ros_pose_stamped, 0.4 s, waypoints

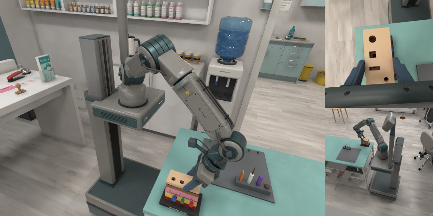R 471 -329 127, -45 -2 -89, -3 100 -1, 56. Base. Camera 515 -763 666, -30 81 -50, 93 37 5
pose: {position: {x: 0.4711, y: -0.3285, z: 0.1269}, orientation: {x: 0.013, y: -0.973, z: 0.007, w: 0.231}}
gripper: {position: 0.0556}
base: {forward: 0.0000, left: 0.0000, turn_left: 0.000}

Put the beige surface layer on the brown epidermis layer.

pose: {position: {x: 0.4712, y: -0.3286, z: 0.1234}, orientation: {x: 0.013, y: -0.973, z: 0.007, w: 0.231}}
gripper: {position: 0.0467}
